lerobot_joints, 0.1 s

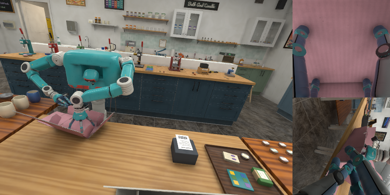R joints -10 72 -50 135 -38 8 110, 206 -166 844, 33 88 -34, 75 -2 67, 0, tips 0 18 115, 18 0 130, 0 25 132, -13 0 130. L joints 75 24 -84 87 -103 76 -163, 426 41 813, 0 0 -100, -46 89 0, 126, tips 0 73 123, 73 0 123, 0 -73 123, -73 0 123. Torso joints 449. Base. Camera 1126 427 1387, -91 2 -41, -2 100 9
{"right_j1.pos": -9.8, "right_j2.pos": 72.5, "right_j3.pos": -50.1, "right_j4.pos": 134.8, "right_j5.pos": -38.0, "right_j6.pos": 7.9, "right_j7.pos": 110.1, "right_grip.pos": 0, "right_thumb_x.pos": 0.0, "right_thumb_y.pos": 18.3, "right_thumb_z.pos": 114.8, "right_index_x.pos": 17.8, "right_index_y.pos": 0.0, "right_index_z.pos": 130.3, "right_middle_x.pos": 0.0, "right_middle_y.pos": 24.7, "right_middle_z.pos": 132.0, "right_ring_x.pos": -12.8, "right_ring_y.pos": 0.0, "right_ring_z.pos": 129.7, "left_j1.pos": 75.0, "left_j2.pos": 24.0, "left_j3.pos": -84.0, "left_j4.pos": 87.2, "left_j5.pos": -103.3, "left_j6.pos": 76.2, "left_j7.pos": -163.1, "left_grip.pos": 100, "left_thumb_x.pos": 0.0, "left_thumb_y.pos": 72.7, "left_thumb_z.pos": 123.2, "left_index_x.pos": 72.7, "left_index_y.pos": 0.0, "left_index_z.pos": 123.0, "left_middle_x.pos": 0.0, "left_middle_y.pos": -72.7, "left_middle_z.pos": 123.1, "left_ring_x.pos": -72.8, "left_ring_y.pos": 0.0, "left_ring_z.pos": 123.4, "t1.pos": 449.4, "forward.pos": 0.0, "left.pos": 0.0, "turn_left.pos": 0.0}

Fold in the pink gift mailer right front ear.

{"right_j1.pos": -7.8, "right_j2.pos": 72.0, "right_j3.pos": -52.1, "right_j4.pos": 134.7, "right_j5.pos": -38.3, "right_j6.pos": 6.7, "right_j7.pos": 110.6, "right_grip.pos": 0, "right_thumb_x.pos": 0.0, "right_thumb_y.pos": 21.9, "right_thumb_z.pos": 112.0, "right_index_x.pos": 18.1, "right_index_y.pos": 0.0, "right_index_z.pos": 130.4, "right_middle_x.pos": 0.0, "right_middle_y.pos": 17.9, "right_middle_z.pos": 130.9, "right_ring_x.pos": -17.8, "right_ring_y.pos": 0.0, "right_ring_z.pos": 130.5, "left_j1.pos": 74.4, "left_j2.pos": 23.7, "left_j3.pos": -84.4, "left_j4.pos": 86.8, "left_j5.pos": -103.7, "left_j6.pos": 75.6, "left_j7.pos": -163.3, "left_grip.pos": 93, "left_thumb_x.pos": 0.0, "left_thumb_y.pos": 69.1, "left_thumb_z.pos": 124.8, "left_index_x.pos": 69.0, "left_index_y.pos": 0.0, "left_index_z.pos": 125.1, "left_middle_x.pos": 0.0, "left_middle_y.pos": -70.5, "left_middle_z.pos": 124.4, "left_ring_x.pos": -69.5, "left_ring_y.pos": 0.0, "left_ring_z.pos": 124.9, "t1.pos": 449.1, "forward.pos": 0.0, "left.pos": 0.0, "turn_left.pos": 0.0}
